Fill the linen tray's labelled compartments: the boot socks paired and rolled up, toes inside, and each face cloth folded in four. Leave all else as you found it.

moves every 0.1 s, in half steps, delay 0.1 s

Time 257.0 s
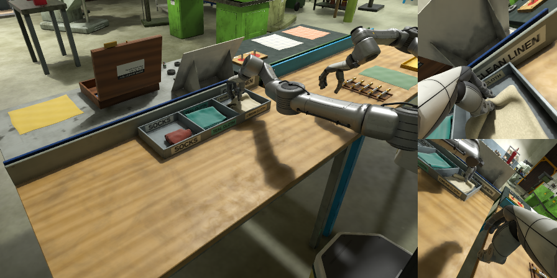C535 R641650566501600502436499577050t513518634i525584635m507584636r489585632e732604592 L534674597500600498566498425002t516464635i527447635m505444637r488449631e575624492

L500500500501500501500t504469488
Lt504469488
Lt504469488
Lt504469488
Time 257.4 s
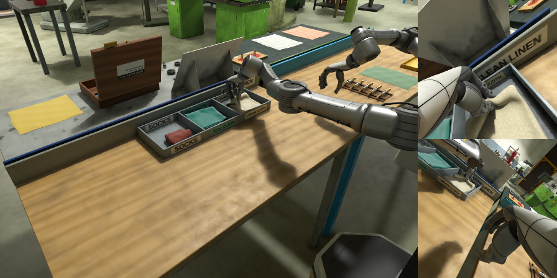C535 R641650566501600501436499577050t513518634i525584635m507584636r489585632e732604592 L534674598500600498566499425002t516464635i527447635m505444637r488449631e577624493

Lt504469488
L499496496t503476491i495510496m501506496r500495501
Lt500493497i498494500m502492499r500485501
L499494499501500501500t499508499i499481501m501483499r500479501
L499494499t498513499i499479499m500485499r500480500
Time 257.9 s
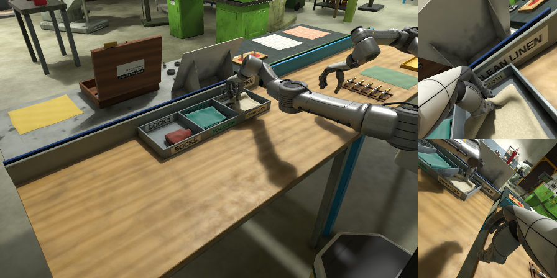C535 R641650566501600501436499577050t513518634i525584635m507584636r489585632e732604592 L533674598500600498566499425005t516463635i526443636m506441637r488443632e577623494

L499494499t498515500i498481498m500485499
L500496497503500500500t499507500i499492499m500493499
L500496497t500501500i500499500m500498500
L499496496501500501500
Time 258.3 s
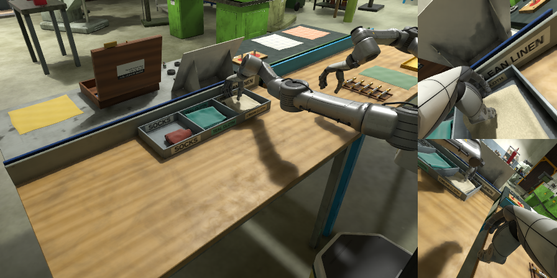C535 R641650566501600501436499577050t513518634i525584635m507584636r489585632e732604592 L533674599499600499566500425038t514477634i524421635m506424635r488423632e578623495

L500496497i500502500
Lm500498500
hold
Lm500496500
